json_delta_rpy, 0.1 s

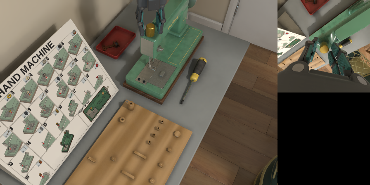R 895 -39 239, -1 0 -100, -90 -44 1, 42. Base. Camera 727 605 840, 17 -54 -82, -96 -29 -1

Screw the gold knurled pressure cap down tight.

{"arm": {"position": {"x": -9.1, "y": 4.6, "z": 11.5}, "grip": 0.43}}
